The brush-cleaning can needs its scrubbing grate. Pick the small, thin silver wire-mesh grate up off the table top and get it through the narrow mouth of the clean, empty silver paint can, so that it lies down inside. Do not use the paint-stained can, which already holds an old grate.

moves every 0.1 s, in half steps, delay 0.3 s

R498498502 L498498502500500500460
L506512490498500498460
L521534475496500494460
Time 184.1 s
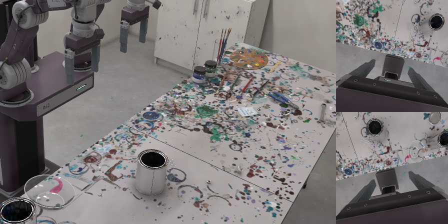C533 R453684581500600500447500415110e404644611 L490681645500600500448500415110e451645684

L534554457494498492460
L540564447494498490500
L544570442492498488500
L546572440491498486500
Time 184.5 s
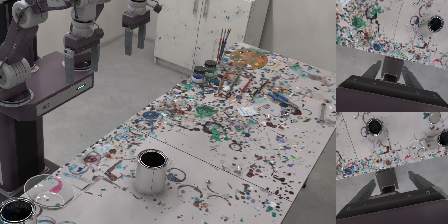C533 R453684581500600500448500415110e405644611 L493686641502600499448500415065e451645683

L546572442491498486500
L546572442493500486500
L548572442491500486500
L548572440491498486500
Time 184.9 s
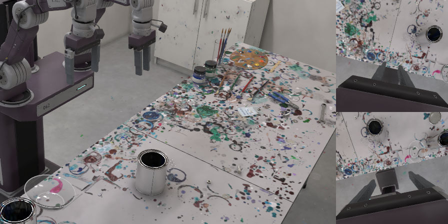C533 R453684581500600500448500415110e405644611 L502701629510599494449500414040e453647679

L546572442491498484500
L546572442491498484500
L546574442489498484500
L546574442489500484500
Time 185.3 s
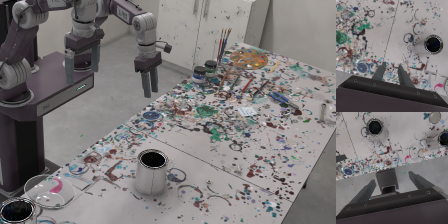C533 R453684581500600500448500415110e404644611 L513717616519598490450501413040e457653673

L546574442489500484500
L546572442489498484500
L546574444489498482500
L546574444489498480500
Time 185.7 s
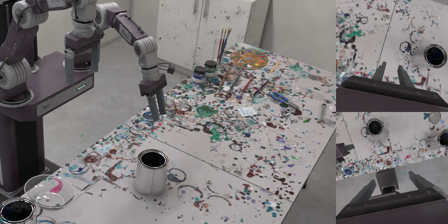C533 R453684581500600500448500415110e404644611 L522734604530594484451501413040e462660665

L546574446487498478500
L544576448485498475500
L536570457487498482500
L527558469492500490500
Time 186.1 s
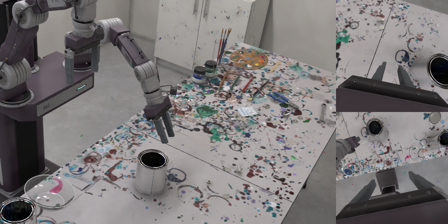C533 R453684581500600500448500415110e404644611 L531748593540589480452501412040e466672657

L517540483
L510524492
L504510496
hold
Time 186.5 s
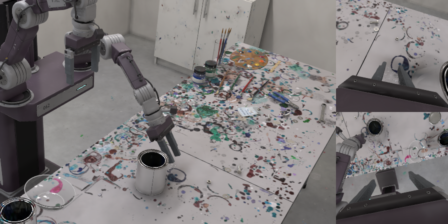C533 R453684581500600500448500415110e404644611 L539763584550583474454500411040e469685651

hold
L500498502
hold
L500506502
L500516502
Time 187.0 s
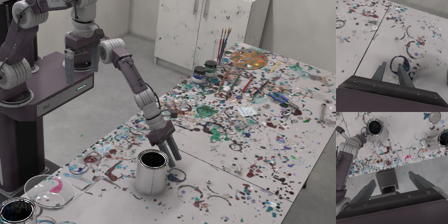C533 R453684581500600500448500415110e404644611 L540766583551582473453500412040e470690650

L500520504
L500520504
L498514502
L498508502
L492504506
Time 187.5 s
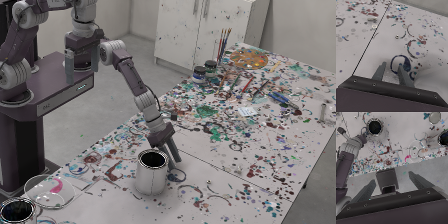C533 R453684581500600500448500415110e404644611 L540769583551582473453500412040e470691649

L488502512502500504500
L477502519504500508500
L469502527506500512500
L459504533509500514500
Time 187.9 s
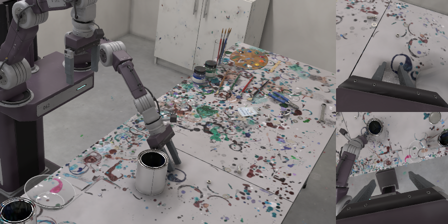C533 R453684581500600500448500415110e404644611 L540771583551582473453500412040e470692649

L455504536509500516500
L453504538509500518500
L451504540511500520500
L453504538509500518500
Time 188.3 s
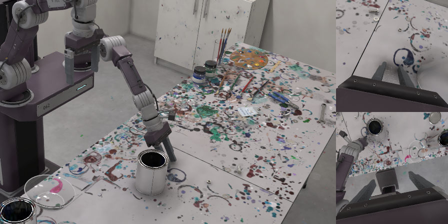C533 R453684581500600500448500415110e404644611 L536771586546585475453500412040e469686651

L455504536509498518500
L459504533509498516500
L469502527507500514500
L481496517508500512500
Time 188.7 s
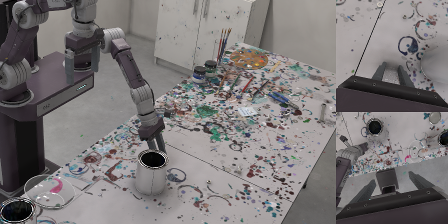C533 R453684581500600500448500415110e404644611 L525772594535592481453500412040e468679653

L492488510509498514540
L496480504505490516540
L494482504504478514540
L494484504502468512539
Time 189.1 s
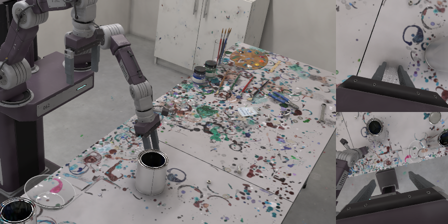C533 R453684581500600500448500415110e404644611 L519772599527595486453500412040e468677654

L490488506502462512500
L488490508500462510500
L488492510500464510500
L486494511502464510500
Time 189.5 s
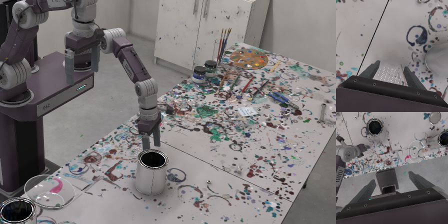C533 R453684581500600500448500415110e404644611 L518769600517598493466499406087e469681653

L482496511502462512500
L480496511502462512500
L480496511502464510500
L482498511502470510500
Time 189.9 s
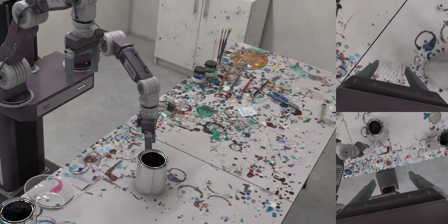C533 R453684581500600500448500415110e404644611 L515767602511599497494498400088e470683653

L486498509500476508500
L490500508500482506500
L494498504500488504500
L496498504500494502500
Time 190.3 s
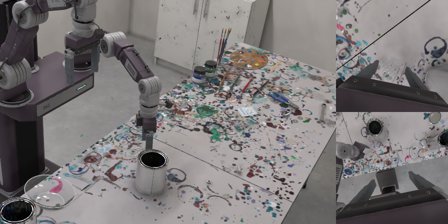C533 R453684581500600500448500415110e404644611 L511767604503600500520499402088e471684653

hold
hold
hold
hold
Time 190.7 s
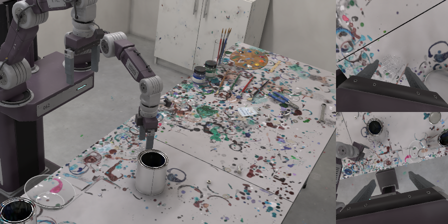C533 R453684581500600500448500415110e404644611 L510767604500600500529500404088e471684653

hold
L498498502
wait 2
L494512498
L492526496
L494528496
L498520500
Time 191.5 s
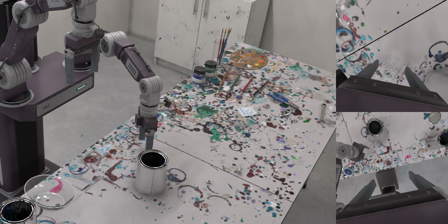C533 R453684581500600500448500415110e404644611 L510767604500600500529500404088e471684653

L498514502
L498512502
hold
L500504502
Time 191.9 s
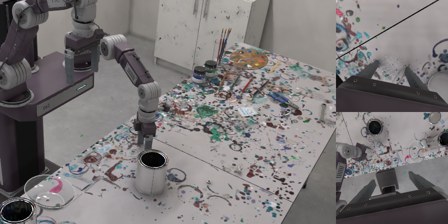C533 R453684581500600500448500415110e404644611 L509772603500600500529500404088e471686652

hold
hold
L500500502500498500485
L500498502
hold
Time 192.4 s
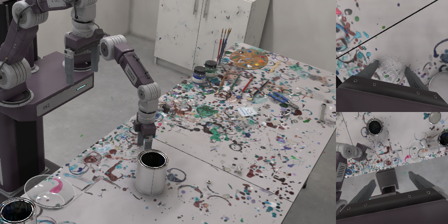C533 R453684581500600500447500415110e404644611 L509773603500600500529500404088e471687652

hold
hold
L498498502500500500495
hold
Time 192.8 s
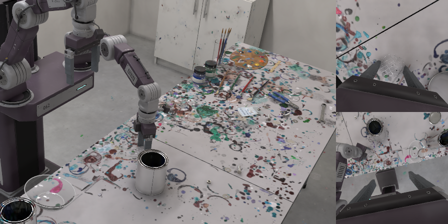C533 R453684581500600500448500415110e404644611 L509773603500600500530500405077e471687652

hold
R514514506504502494460 L498476502
R532530513508506486460 L496454502496498504500
R549548520515508479460 L492438500488494514500
R561560524519510473460 L490430498481490523500
R569564524519512471465 L488426496477488529500
R569562524519514471500 L486430496477488531500
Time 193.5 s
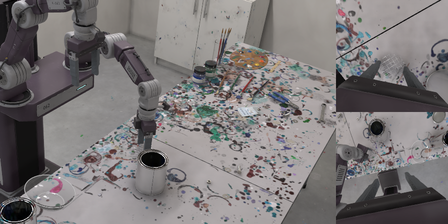C533 R456687582504600503446505416071e403644611 L509769603499600499531499405076e471684653

R565558524521514469500 L486434496477488531500
R561554522521512469500 L484434495475488529500
R557550520521512469500 L484436495475488529500
R555546520521514469500 L482438495477488529500
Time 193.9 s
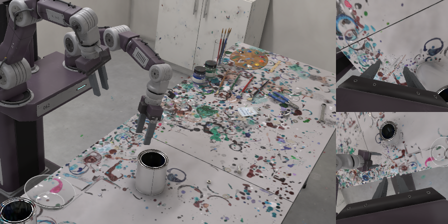C533 R470701587523596516443527423029e401643611 L506754602482597483539492408076e475679659

R549538520521514469500 L484440495477488531500
R541532517519514469500 L484442495477490529500
R532524513515512475500 L486450496479492523500
R522516509513508480500 L488462498485492517500
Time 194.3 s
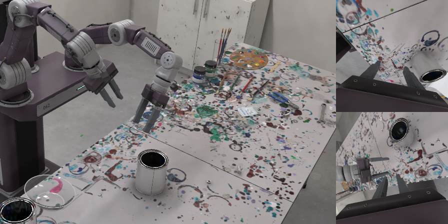C533 R483712591545585528444551434029e401643610 L503741601465587465550485414076e478676665

R512508504508506486500 L492476500490494514500
R506502502 L494486500
L496494502498500504500
R500498502500500498500 L498498502
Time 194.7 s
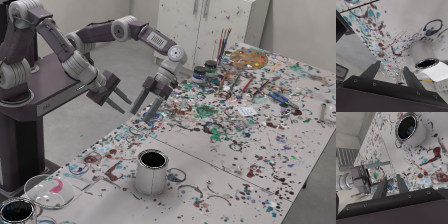C533 R490718594561572533450568446029e402644608 L501730600454574450558483421076e480673670

hold
hold
hold
hold
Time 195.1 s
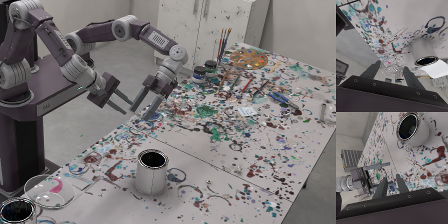C533 R491718595564569534452570447029e402644608 L500729600452570448560483422076e481674671

R496498504
hold
hold
hold
R518516511500500500496
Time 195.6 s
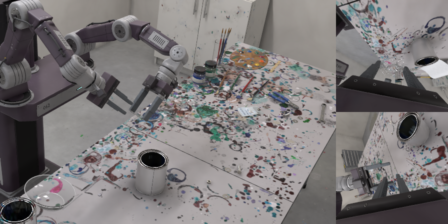C533 R491718595564569534452570448029e402644608 L500729600452570448560483422076e481674671

R533534519500500500490
R535538519
R527530515
R514514508
hold
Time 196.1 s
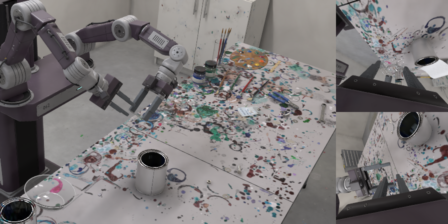C533 R494722597564569534452570448028e405645607 L500729600452570448560483422076e481674671

R498498502
R498500502500500500494
hold
R500498500
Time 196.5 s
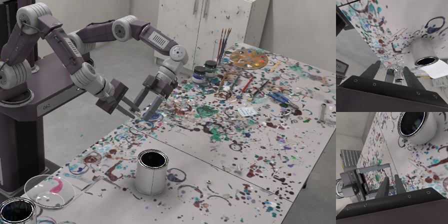C533 R498726598564569534452570448019e408647606 L500729600452570448560483422076e481674671

hold
hold
R498498502500500500486
hold
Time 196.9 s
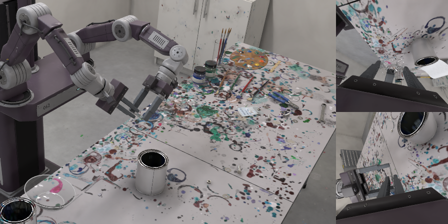C533 R498726599564569534452570448013e409647606 L500729600452570448560483422076e481674671

L498498502500500498516
hold
hold
hold
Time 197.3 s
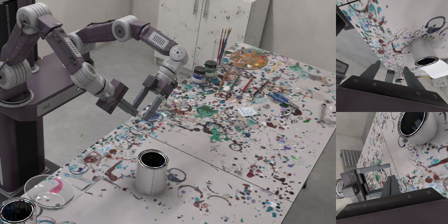C533 R498726599564569534452570448001e409647606 L500729600451570448560483422076e481674671

R498498500 L502494504
R494492494500506502500 L515476519
R491486486500514506500 L527456533
R491482474502522512500 L529452537
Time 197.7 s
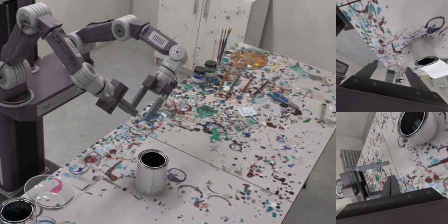C533 R498726599564569534452570448001e409647606 L500729600452571448560483422093e480673671

R495482460503528516500 L523462529
R504484448503532516500 L511480516500500502500
R510488440501532516500
R516492437501532516500 L498498500
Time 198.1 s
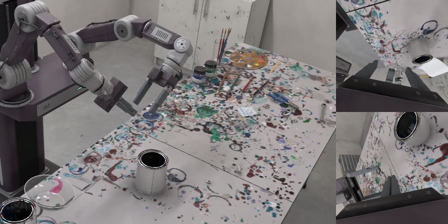C533 R497724596564571530446569451001e406645608 L504723604452571448560483422093e483674673

R520494435501532516500
R522498433501532516500
R524500431501532516500
R526504433501534516500
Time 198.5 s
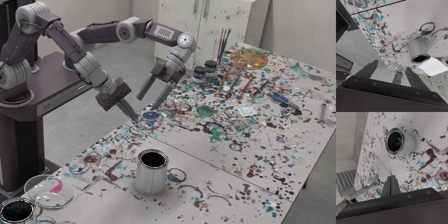C533 R499721583559579516427561469001e409647606 L507719607452571448560483422093e485677674

R528508439501534516500
R528514447503534516500
R524518457501532516500
R517518471502528514500
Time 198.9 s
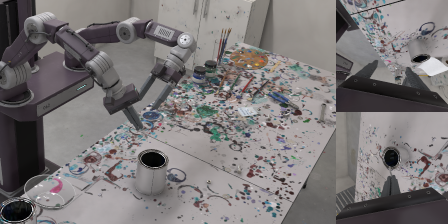C533 R505721568551586504415551489001e417653601 L507719607452570448560483422093e485677674

R511514482500520510500
R504510492500512506500
R502508498500506502500
R502504500
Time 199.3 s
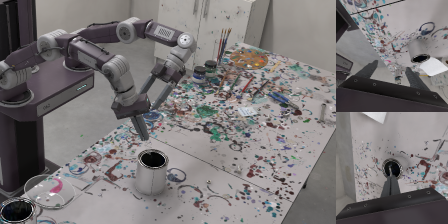C533 R510725559540591496409540510001e428665596 L507719607452571448560483422093e485677674

R500500500
hold
hold
hold
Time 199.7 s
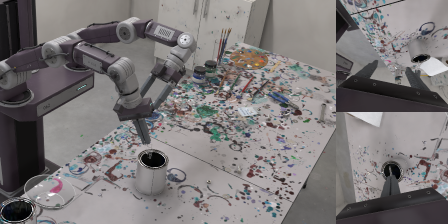C533 R511727557537593494409538516001e431669595 L507719607452570448560483422093e485677674

hold
hold
L496500502
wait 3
R506518498
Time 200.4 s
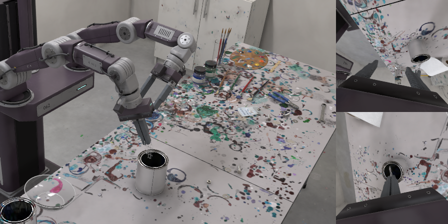C533 R511727557537593494409538516001e431669595 L507719607452570448560483422093e485676674

R512538496
R514544496
R514536498
R512530498
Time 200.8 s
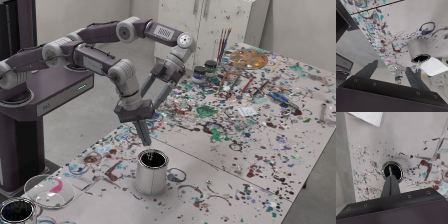C533 R511728557537592493409538516001e431670594 L507719607452570448560483422093e484676674

R510528498
R510528498
R510532500
R512548500
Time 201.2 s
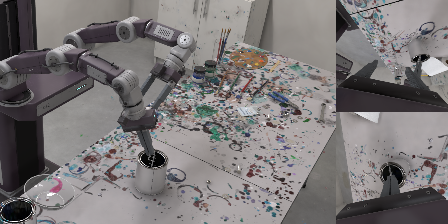C533 R515738556537593494409538516001e434675593 L507719607452570448560483422093e484676674

R516560499
R518568497
R516564497
R510546500
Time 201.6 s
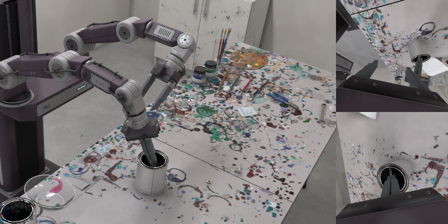C533 R518747556537593494409538516001e437681592 L507719607452570448560483422093e484676674

R504522502
R500506502
R498500500
hold
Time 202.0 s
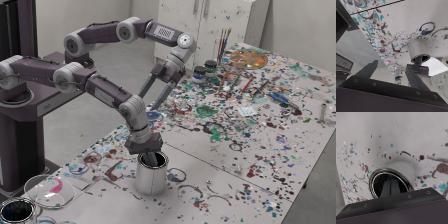C533 R521759555537593494409538516001e440690591 L507719607452570448560483422093e484676674

hold
R498500502500500500515
R498500502500500500511
hold
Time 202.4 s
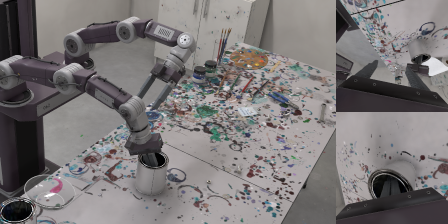C533 R522759555538592494409538516001e440691591 L507719607452570448560483422093e484676674

hold
R496494502
R490482504
R484466503
R474442505
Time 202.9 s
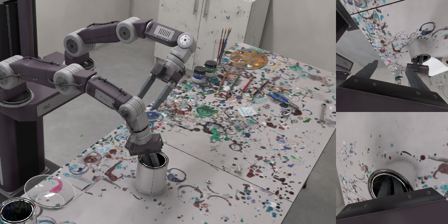C533 R522759555537593494409538516012e441692591 L507719607452570448560483422093e484676674

R466420507
R460410509
R460408509500500500540
R460408509500500502540
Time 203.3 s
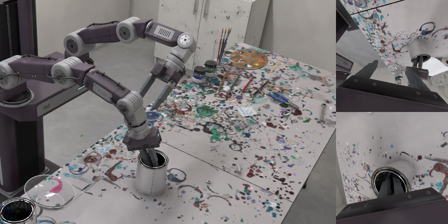C533 R519753555538592494409538516012e438684592 L507719607452570448560483422093e484676674

R464416509500500502540
R476448505500500502527
R490480504 L498498502
hold
